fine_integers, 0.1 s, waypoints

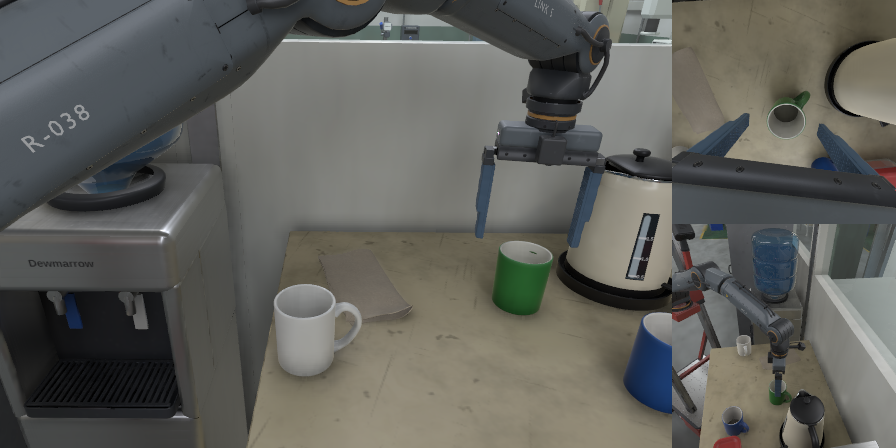R 831 -76 127, -1 0 -100, 56 -83 -1, 126. Camera 167 -319 439, 65 64 -42, 71 -71 1
83067,-7554,12743,-29979,-9169,101,12641

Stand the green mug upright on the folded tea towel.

83289,-7833,12649,-30062,-8980,74,12641
